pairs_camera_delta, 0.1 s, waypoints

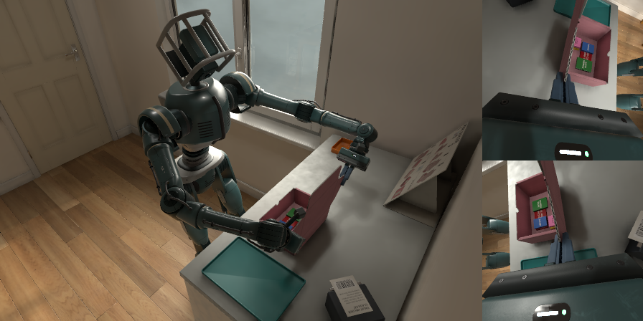R 161 239 949, 42 24 87, 76 43 -49, 2. L 381 81 1147, -46 89 2, -77 -41 48, 2. Base. Camera 920, -4 -81 -59

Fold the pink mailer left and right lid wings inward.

R: position x=-10 y=-8 z=+10 rotation rx=-0.5 ry=+11.6 rz=+9.5 grip=-2 | L: position x=-9 y=-4 z=+4 rotation rx=+0.4 ry=-10.4 rz=-8.3 grip=-2 | base forward=+0 left=-1 turn_left=+0.0
